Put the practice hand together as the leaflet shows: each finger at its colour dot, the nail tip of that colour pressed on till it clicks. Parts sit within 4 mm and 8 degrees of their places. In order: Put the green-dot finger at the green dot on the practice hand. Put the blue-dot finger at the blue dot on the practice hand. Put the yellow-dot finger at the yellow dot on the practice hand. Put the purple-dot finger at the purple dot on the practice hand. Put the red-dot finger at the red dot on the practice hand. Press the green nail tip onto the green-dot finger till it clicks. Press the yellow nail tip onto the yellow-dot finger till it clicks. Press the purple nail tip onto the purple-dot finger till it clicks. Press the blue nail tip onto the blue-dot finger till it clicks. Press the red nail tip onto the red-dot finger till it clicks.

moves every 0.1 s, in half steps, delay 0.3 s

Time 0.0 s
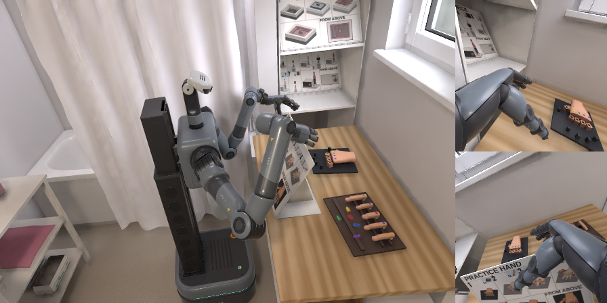C534 R558656503514560579592521467096t517487622i529606624m506607625r482607621e501690421 L565688612554562443421514441096t517513622i529394624m506393625r482393621e477742613

hold
R500498500 L500498500
R500492500e500492500 L500492500e500492500
R500482500e500482500 L500482500e498482500
R500474500e500474500 L500474500e498474500
R498466500e500468500 L498468500e498466498
R500460500e500460500 L500460500e500460500
R500452500e502452500 L500452500e504456502
R500446500e504448500 L500446500e512452504
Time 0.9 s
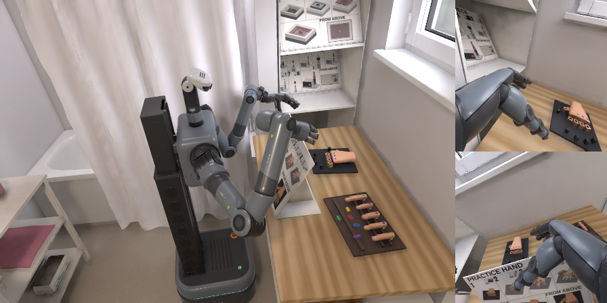C534 R558652503514560579592521467096t517487622i529606624m506607625r482607621e501686421 L565684612554562443421514441096t517513622i529394624m506393625r482393621e478738613

R500452500e502452500 L500452500e506456502
R500460500e500460500 L500460500e500460500
R498462500e500462500 L500460500e498460500
R498458500e500460500 L500458500e500458500
R500458500e500458500 L500458500e500458500
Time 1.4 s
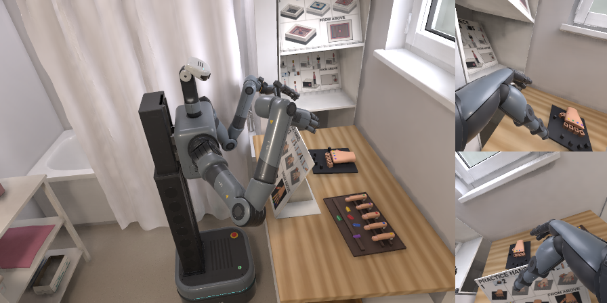C534 R558640503515560579592521467096t517487622i529606624m506607625r482607621e502674421 L565671612554562443421514441096t517513622i529394624m506393625r482393621e479726613

R500456500e500456500 L500458500e502458500
R500458500e500458500 L500458500e500460500
R500462500e498462500 L498462500e498460500
R500464500e498464500 L498462500e496462498
R500460500e500460500 L500458500e500460500
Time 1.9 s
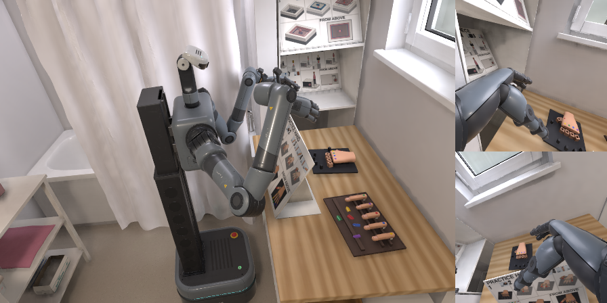C534 R558628503514560579592521467096t517487622i529606624m506607625r482607621e502662421 L565660612554562443421514441096t517513622i529394624m506393625r482393621e479715613

R500458500e500458500 L500458500e500460500
R500458502e500458500 L500458500e500460500
R500460502e500460500 L500460500e498460500
R498458500e500460500 L500460500e500460500
R498460500e500462500 L500462500e500460500
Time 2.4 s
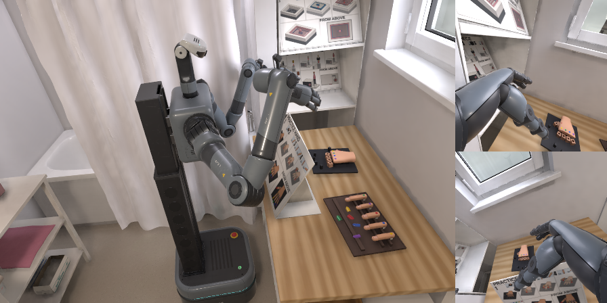C534 R558617503514560579592521467096t517487622i529606624m506607625r482607621e502651421 L565649612554562443421514441096t517513622i529394624m506393625r482393621e479704613

R500460500e500460500 L500460500e500460500
R500460500e500460500 L500458500e500460500
R500458500e500460500 L500458500e500460500
R500460500e500460500 L500460500e498460498
R500460500e498460500 L500460500e498460498
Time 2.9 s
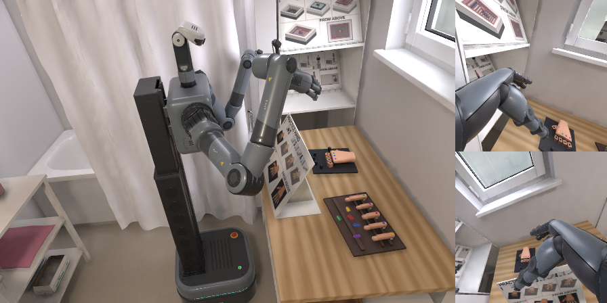C534 R558606503514560579592521467096t517487622i529606624m506607625r482607621e502640421 L565638612554562443421514441096t517513622i529394624m506393625r482393621e479693613

R500458500e500458500 L500458500e500458500
R500458500e500458500 L498458500e500458500
R500460500e500460500 L498460500e498460500
R500462500e498462500 L500462500e498460500
R498466500e498466500 L500466500e494462498
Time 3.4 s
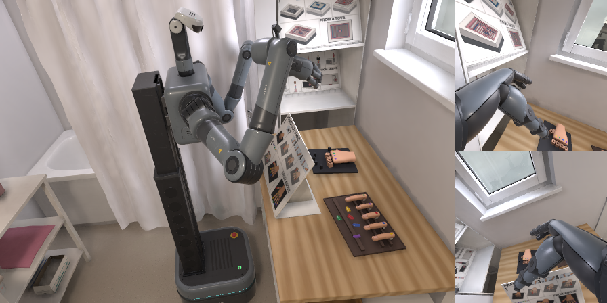C534 R558595503514560579592521467096t517487622i529606624m506607625r482607621e502629421 L565627612554562443421514441096t517513622i529394624m506393625r482393621e479681613

R498472500e496472500 L500474500e490468494
R500482500e498482500 L500482500e492478496
R500490500 L500490500
hold
R502498500
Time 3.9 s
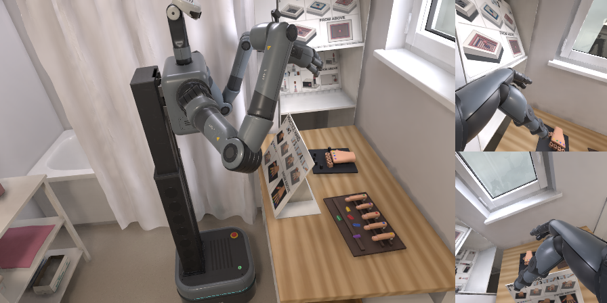C534 R558585503514560579592521467096t517487622i529606624m506607625r482607621e501619421 L565617612554562443421514441096t517513622i529394624m506393625r482393621e478671613

hold
hold
hold
B499500497
B496500489
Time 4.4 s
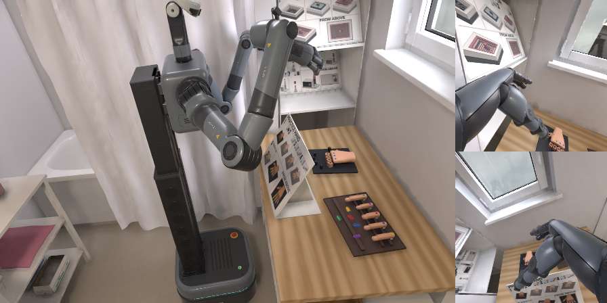C534 R559584503514560579592521467096t517487622i529606624m506607625r482607621e501618421 L565616612554562443421514441096t517513622i529394623m506393625r482393621e477670613

B493500478
B489500466
R494498494 B486501456
L496498494 B483501447
L498498496 B480501440
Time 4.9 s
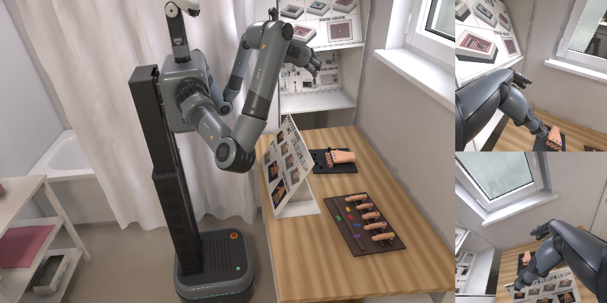C534 R555584498518560578591521463096t517487622i529606624m506607625r482607621e496618419 L567616607551562440418513444096t517513622i529394623m506393625r482393621e478670612

B477501434
B476502428
R496498501 L498498500 B475502424
L498498499 B474502422
R497500499 B473502422
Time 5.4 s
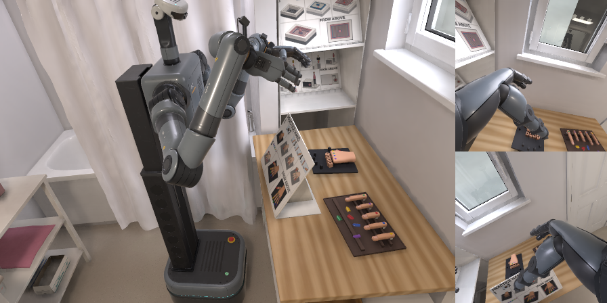C534 R533584473534560573580521444096t517487622i529606624m506607625r482607621e461618410 L568616577537562431408514463096t517513622i529394623m506393625r482393621e483670602

B474502422
B475502424
B476502428
B477502434
B479501441
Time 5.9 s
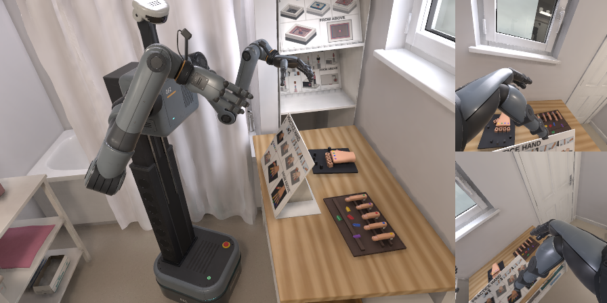C534 R496584449554559559560521423096t517487622i529606624m506607625r482607621e409618410 L560616538515562423401514492096t517513622i529394623m506393625r482393621e486670587

B482501449
R504500502 B485501456
L504502502 B489501465
R506500500 L504502501 B492501476
L504502501 B496501487
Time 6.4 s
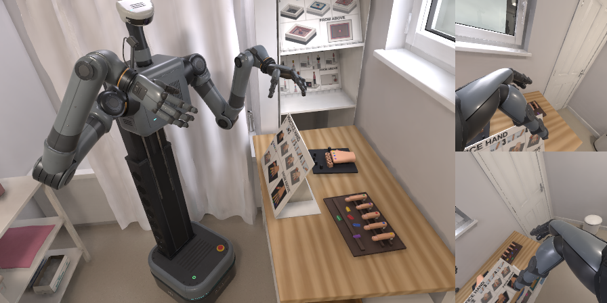C534 R462584439567559545541521411096t517487622i529606623m506607625r482607621e368618421 L545616510497562422402514515096t517513622i529394623m506393625r482393621e485670574

R504500501 L503500503 B501500495
R504500501 B510500493
L504502498 B522500485
B534500475
B544499466
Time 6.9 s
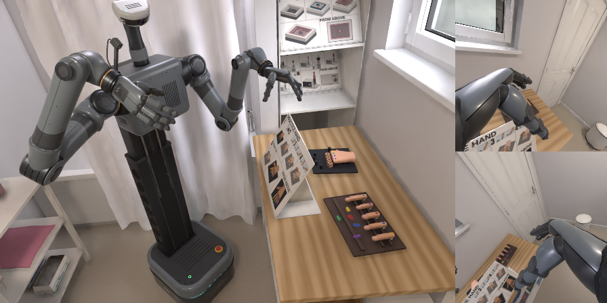C534 R454584437569559541535521409096t517487622i529606624m506607625r482607621e355618427 L541615504492562422403514521096t517513622i529394623m506393625r482393621e484670570

L506504487 B552498459
B559498456
B563497455
R498500499 B564497454
B564497454
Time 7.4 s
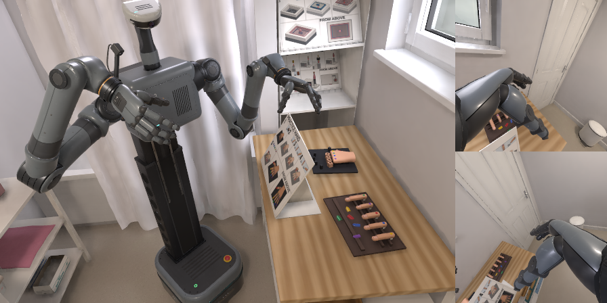C534 R459584416573560533525521406096t517487622i529606624m506607625r482607621e358618418 L552616473483562423406514531096t517513622i529394623m506393625r482393621e500670549

B561497458
B556497461
B548498468
B539499475
B528499482
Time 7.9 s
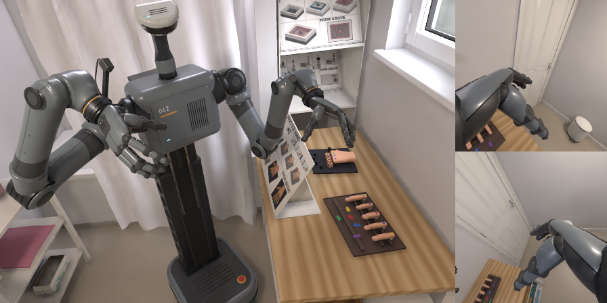C534 R459584383578560521509521403096t517487622i529606623m506607625r482607621e361618402 L561616424471562427413513547096t517513622i529394623m506393625r482393621e523670508

R500496511 L499496513 B517499489
hold
hold
hold
hold
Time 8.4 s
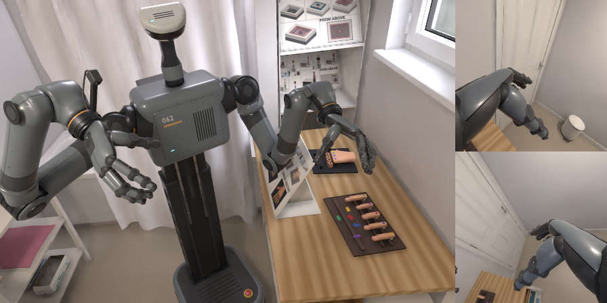C534 R458585368579560515502522402096t517487622i529606623m506607625r482607621e361618393 L563616400465562430416513553096t517513622i529394623m506393625r482393621e532670483

hold
L500502494
hold
hold
hold
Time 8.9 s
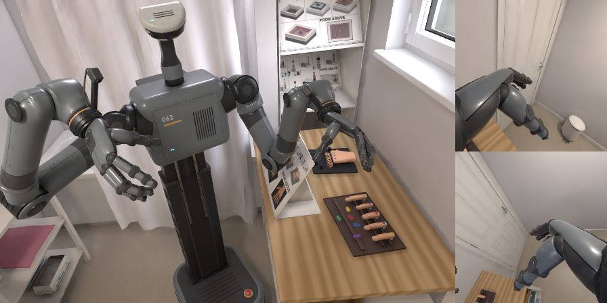C534 R458584369579560515502521402096t517487622i529606623m506607625r482607621e361618393 L563616402466562429416514553096t517513622i529394623m506393625r482393621e532670484

hold
B500500500 E504501
E520504
E546509
E578515
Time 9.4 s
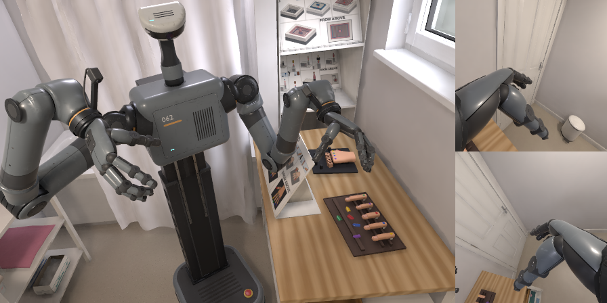C534 R458584369579560515502521402096t517487622i529606623m506607625r482607621e361618393 L563616402466562429416514553096t517513622i529394623m506393625r482393621e532670484

E607520
E632525
E649529
E658531
E658530
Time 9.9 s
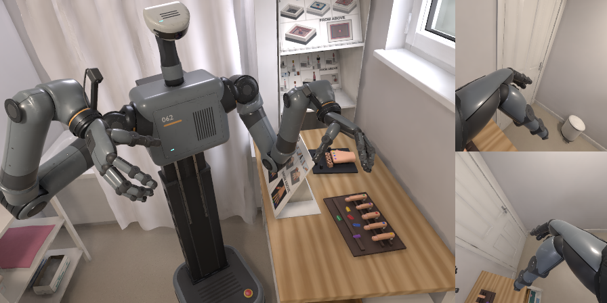C534 R458584369579560515502521402096t517487622i529606623m506607625r482607621e361618393 L563616402466562429416514553096t517513622i529394623m506393625r482393621e532670484

E648528
E631525
E605520
E574514
hold
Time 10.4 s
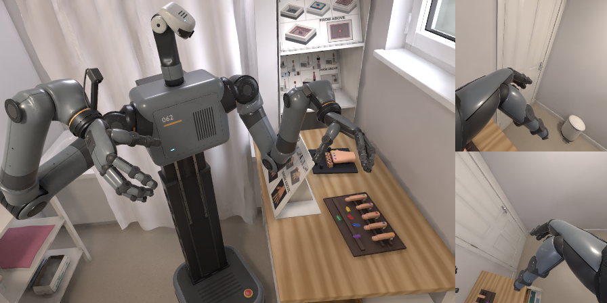C534 R458584369579560515502521402096t517487622i529606623m506607625r482607621e361618393 L563616402466562429416514553096t517513622i529394623m506393625r482393621e532670484

hold
hold
hold
hold
hold
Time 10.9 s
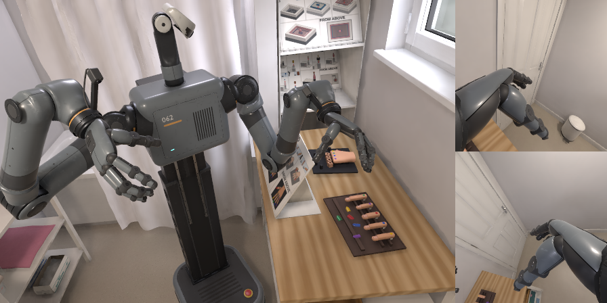C534 R458584369579560515502521402096t517487622i529606623m506607625r482607621e361618393 L563616402466562429416514553096t517513622i529394623m506393625r482393621e532670484

hold
hold
Lr500504501
Lr502523500
Lr505557482
Lr504560457
Lr502539451
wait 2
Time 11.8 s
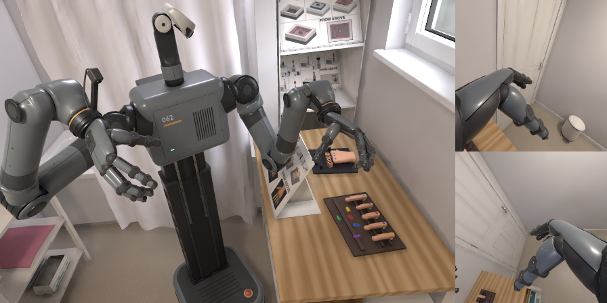C534 R458584369579560515502521402096t517487622i529606623m506607625r482607621e361618393 L563616402466562429416514553096t517513622i529394623m506393625r486437613e532670484

Lr500500494
Lr500499495
L501498498499500497500
L504492493498500493500
L509486486496498488500
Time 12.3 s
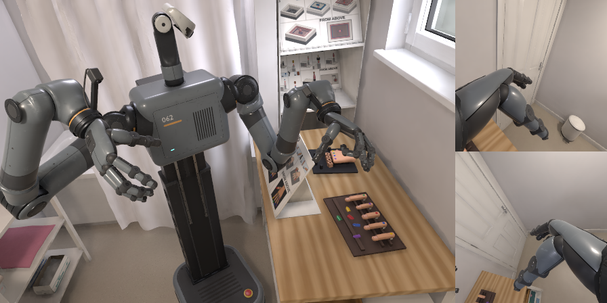C534 R458584369579560515502521402096t517487622i529606623m506607625r482607621e361618393 L563616402466562429416514553096t517513622i529394623m506393625r487460569e532670484

L511480479494496481500e518494504
L513476473492496474500e525490506
L515468469492498468500e530488506
L515460463490498461500e532484504
L512454458488496454500e535482508
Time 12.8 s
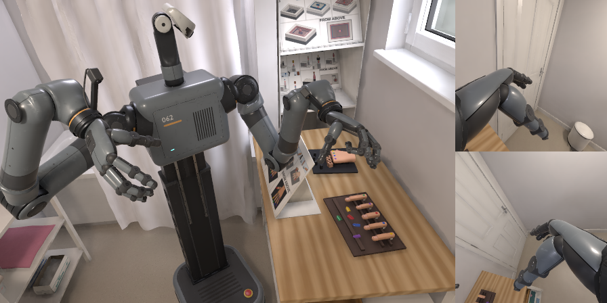C534 R458584369579560515502521402096t517487622i529606623m506607625r482607621e361618393 L565612398474563427418525551096t517513622i529394623m506393625r487460567e534669484

L509452454486498447500e539480509
L501448452485500438500e541476510
L491444451486502430500e545472511
L479446449488504424500e547466511
L465454448488506416500e548462514
